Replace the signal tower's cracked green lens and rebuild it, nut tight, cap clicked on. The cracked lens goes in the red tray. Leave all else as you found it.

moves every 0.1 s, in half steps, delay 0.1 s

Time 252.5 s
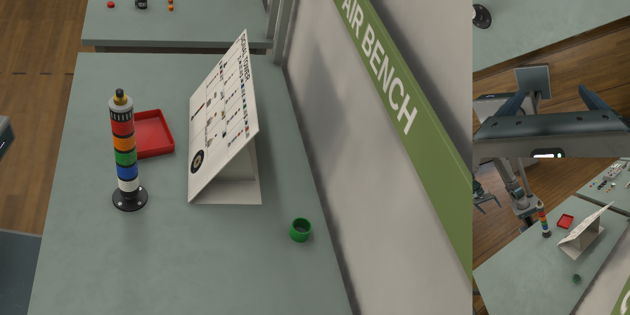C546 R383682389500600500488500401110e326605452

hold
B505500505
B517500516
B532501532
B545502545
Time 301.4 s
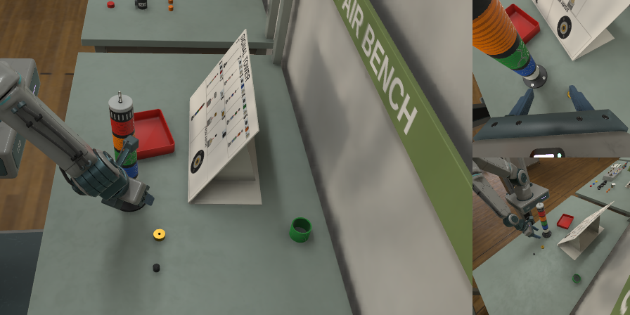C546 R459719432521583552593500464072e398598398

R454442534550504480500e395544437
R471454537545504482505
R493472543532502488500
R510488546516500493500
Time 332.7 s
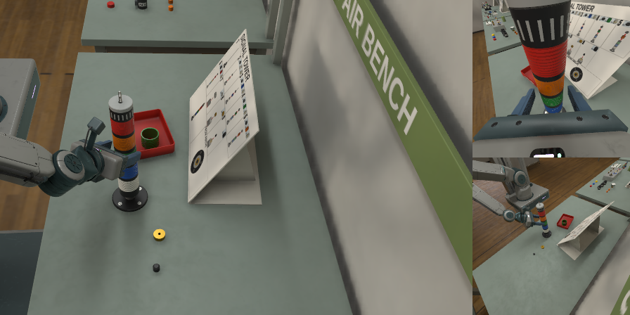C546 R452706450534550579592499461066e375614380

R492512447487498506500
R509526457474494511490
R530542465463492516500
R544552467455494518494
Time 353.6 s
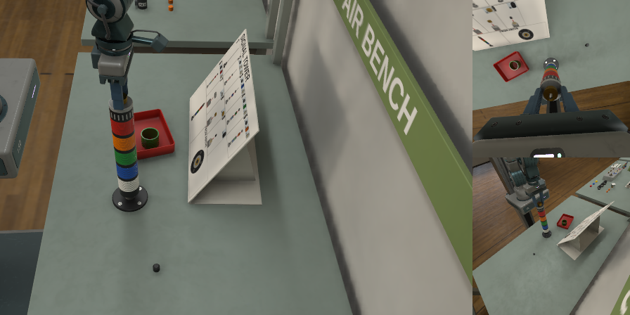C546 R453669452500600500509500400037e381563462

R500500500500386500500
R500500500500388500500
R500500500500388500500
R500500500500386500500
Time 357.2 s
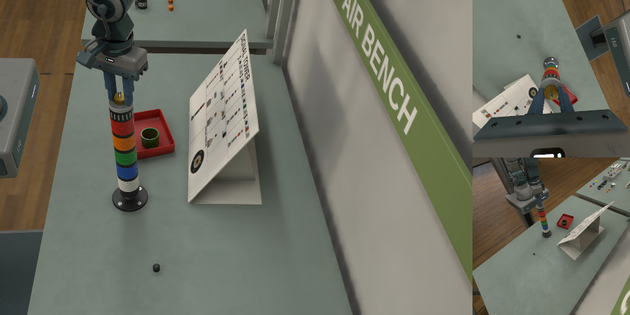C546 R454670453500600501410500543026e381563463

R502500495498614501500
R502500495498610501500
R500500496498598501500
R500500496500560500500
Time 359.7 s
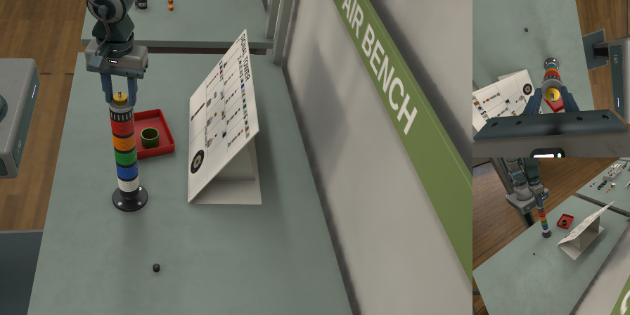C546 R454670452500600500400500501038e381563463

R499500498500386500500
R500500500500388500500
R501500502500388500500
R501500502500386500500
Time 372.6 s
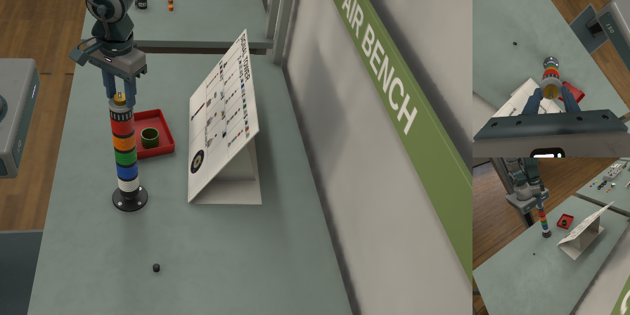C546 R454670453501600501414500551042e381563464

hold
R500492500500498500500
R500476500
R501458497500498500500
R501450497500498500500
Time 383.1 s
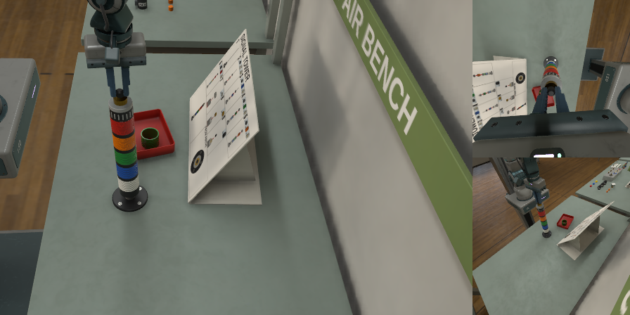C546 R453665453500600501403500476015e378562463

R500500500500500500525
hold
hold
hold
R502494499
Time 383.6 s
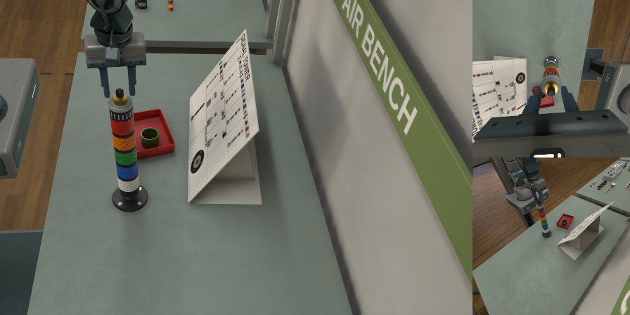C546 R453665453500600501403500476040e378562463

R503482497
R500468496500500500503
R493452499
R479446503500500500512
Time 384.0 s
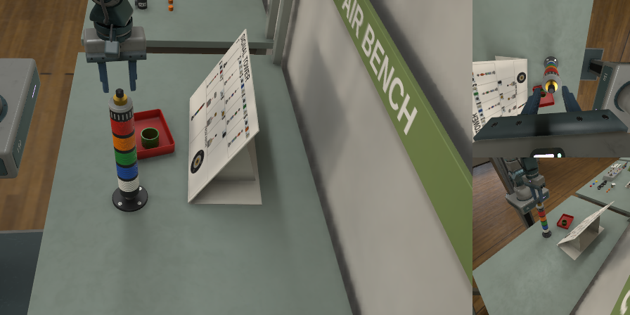C546 R453660452500600501403500476043e377562463

R456452509
R443464510500500500505
R450476507
R467486504
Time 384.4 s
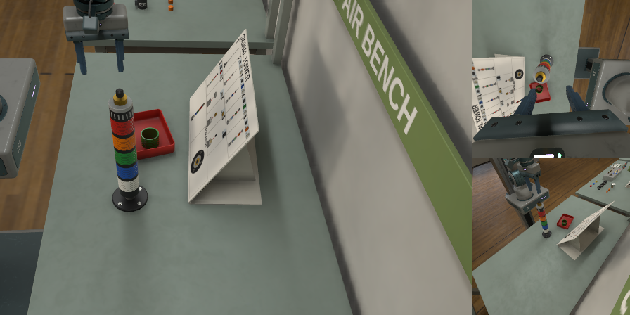C546 R444651454500600501403500476060e365561463

hold
hold
R500500500
hold
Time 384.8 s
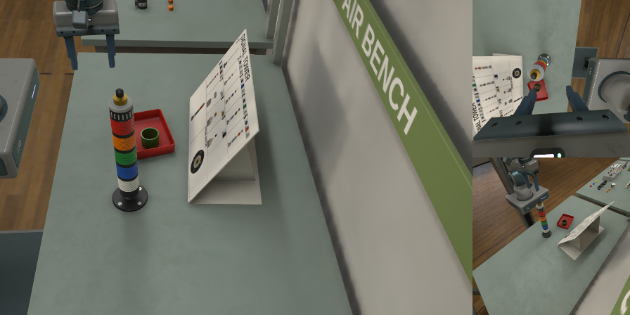C546 R441650454500600501403500476060e360561463

hold
hold
hold
hold
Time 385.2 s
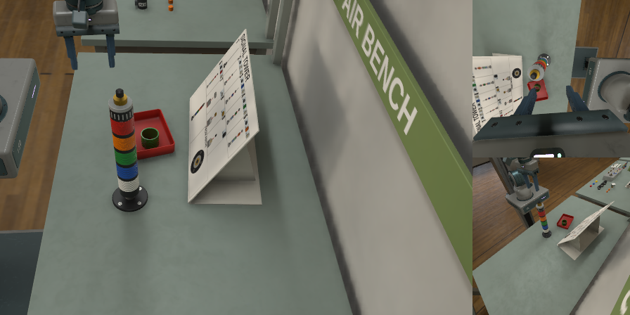C546 R441650454500600501403500476060e360561463

hold
hold
hold
hold
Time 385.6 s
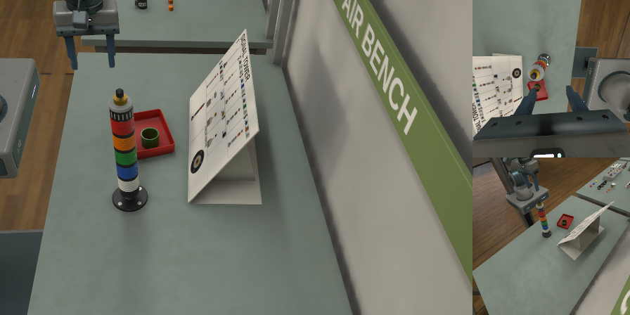C546 R441650454500600501403500476060e360561463

done
